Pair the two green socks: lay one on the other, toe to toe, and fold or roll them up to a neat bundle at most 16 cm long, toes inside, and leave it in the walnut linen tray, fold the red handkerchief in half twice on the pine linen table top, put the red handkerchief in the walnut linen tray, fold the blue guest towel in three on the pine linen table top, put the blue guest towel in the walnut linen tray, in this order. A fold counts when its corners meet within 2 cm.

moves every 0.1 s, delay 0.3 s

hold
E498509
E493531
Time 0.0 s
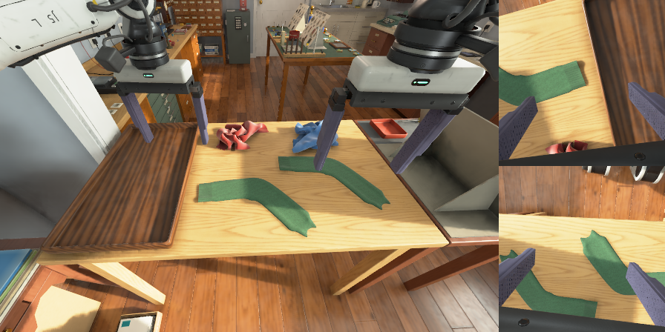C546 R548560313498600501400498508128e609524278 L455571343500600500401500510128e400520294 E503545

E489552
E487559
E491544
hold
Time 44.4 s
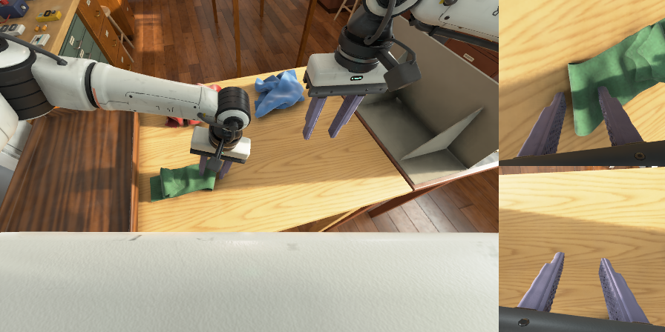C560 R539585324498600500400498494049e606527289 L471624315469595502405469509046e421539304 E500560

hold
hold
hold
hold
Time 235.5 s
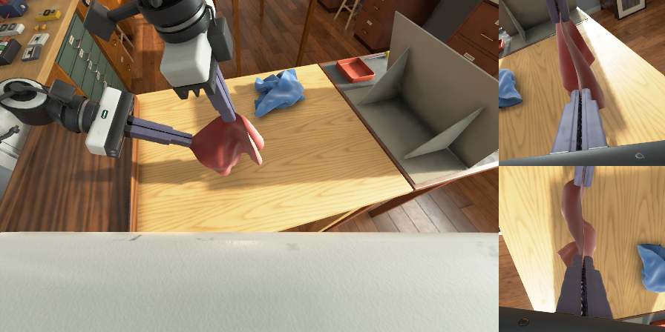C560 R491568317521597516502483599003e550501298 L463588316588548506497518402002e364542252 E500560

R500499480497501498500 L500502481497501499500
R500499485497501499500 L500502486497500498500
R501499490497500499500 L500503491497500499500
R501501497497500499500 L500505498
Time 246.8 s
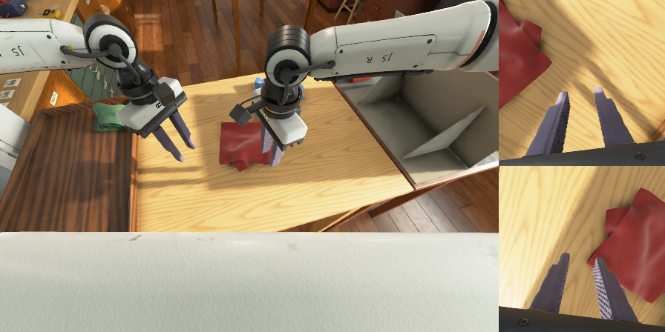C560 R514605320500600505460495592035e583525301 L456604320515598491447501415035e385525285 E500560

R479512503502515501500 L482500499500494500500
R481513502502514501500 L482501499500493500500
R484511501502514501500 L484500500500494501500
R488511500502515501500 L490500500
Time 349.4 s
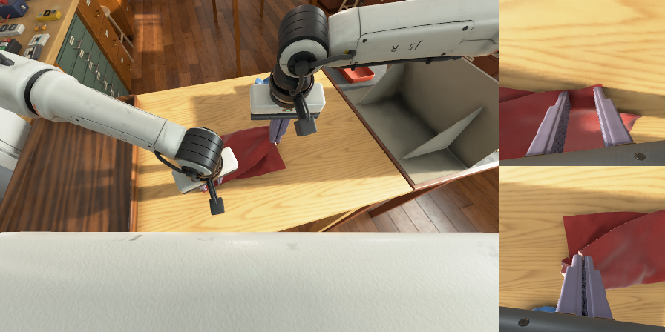C560 R515597330498598521400498498002e588520299 L471625307487596524410499457034e411532302 E500560

hold
L499504499499500500494
hold
L500504500500500500495
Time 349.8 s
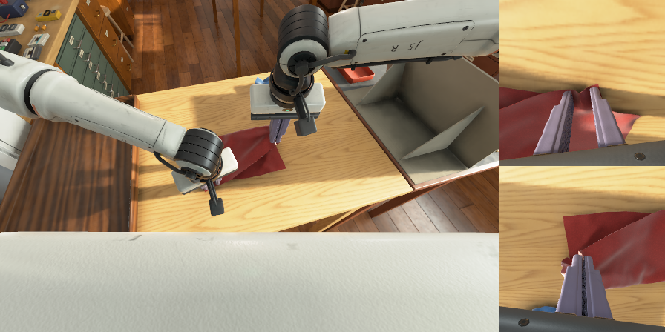C560 R515596330498598521400498498002e588520299 L471625307487596525410499457025e411532302 E500560

hold
L499504499499500500496
hold
L499504499500500500497
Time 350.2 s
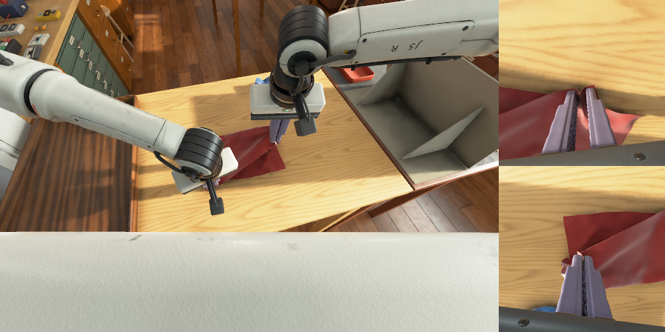C560 R515596330498598521400498498002e588520299 L471625307487596525410499457014e411532302 E500560

hold
L500505500499500500504
hold
hold
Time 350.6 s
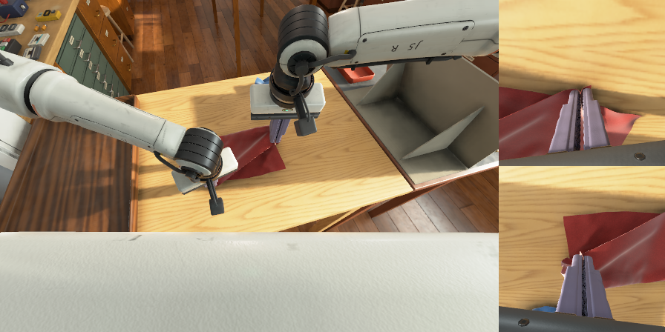C560 R515596330498598521400498498002e588520299 L471625307487596525410499457006e411532302 E500560

hold
hold
hold
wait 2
L499504499500500500497
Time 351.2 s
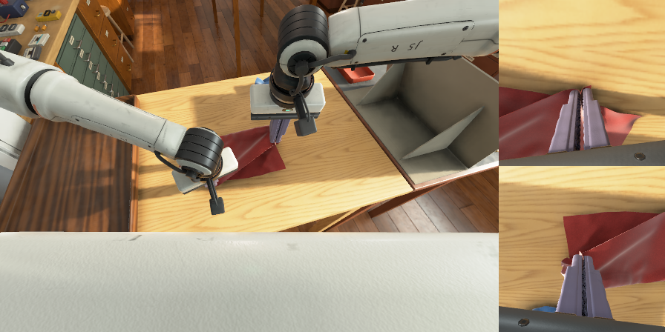C560 R515596330498598521400498498002e588520299 L471625307487596524410499457006e411532302 E500560

hold
hold
L499504499499500500506
L499505499499500500495
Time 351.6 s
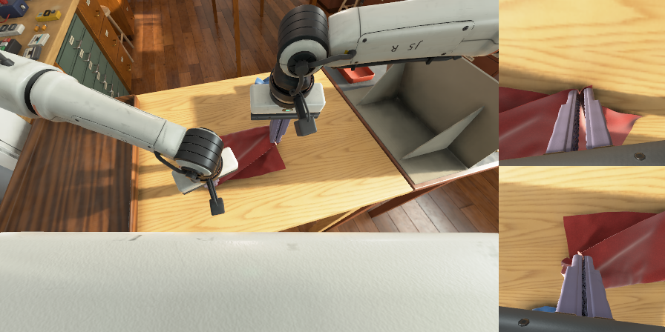C560 R515597330498598521400498498002e588520299 L471625307487596525410499457009e411532302 E500560

hold
hold
hold
hold
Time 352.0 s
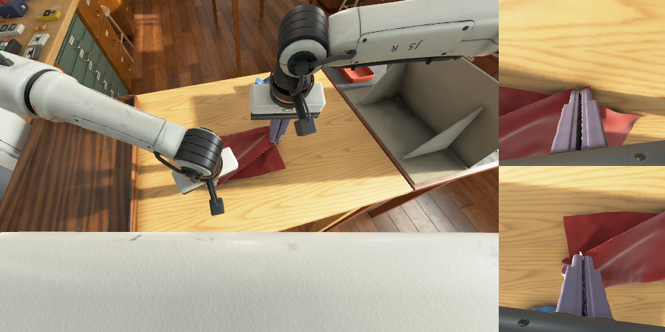C560 R515596330498598521400498498002e588520299 L471625307487596525410499457003e411532302 E500560

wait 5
L497501500499501500500
L495498501499502500500
L494493503500503500500
R500500500 L495489504
L495488505500502501500
L494488505500503501500
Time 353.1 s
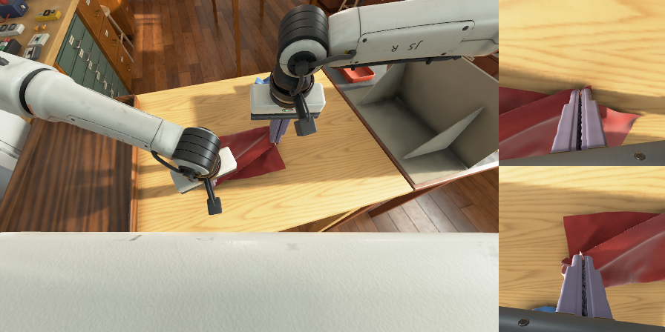C560 R515597330498598521400498498002e588520299 L470625307488596524409499458002e410532301 E500560

L493487506499504500500
R499500500500499500500 L492486506499504499500
R499500502500498500500 L491484508499505499500
R499499503 L491483509499505500500
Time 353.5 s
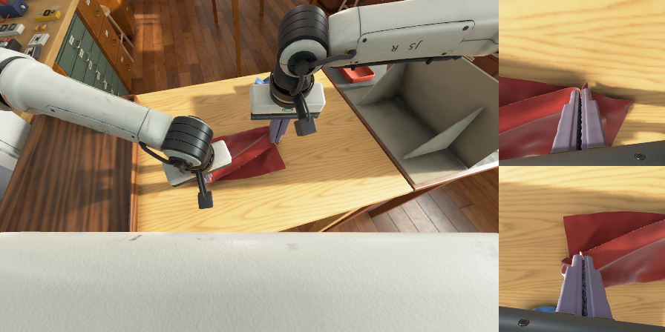C560 R515597330498598521400498498002e588520299 L468620309488596525408499462002e406528300 E500560

R499499504500499500500 L491483509499505500500
R499499505500498500500 L491483509499505500500
R498499504 L491484510499505500500
R499499504500499500500 L492485510499505500500
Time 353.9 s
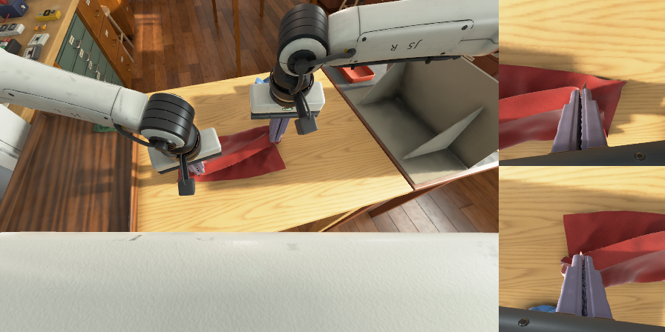C560 R515596331497598521400498496002e588520299 L464613312491597524405499468002e400523296 E500560

R499499504500499500500 L493486510499505500500
R499499505500499500500 L493487511499505500500
R498498505501498500500 L494488511499505500500
R498498505 L494489511499504500500
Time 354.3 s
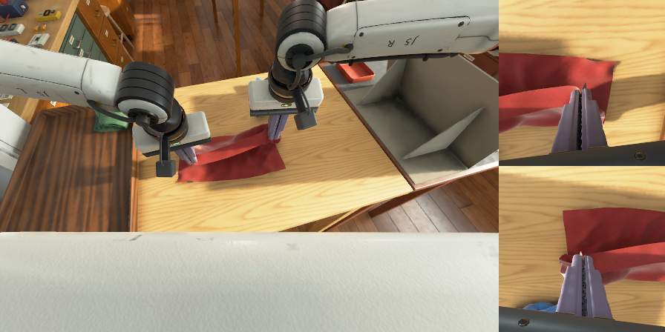C560 R514596333497598521400498494002e587520299 L460606316493597523403499476002e394520291 E500560

R498499506500499500500 L495490511499504500500
R498499506 L496491511499505500500
R498500505500499500500 L497493509499505500500
R498500503 L497494506499504499500
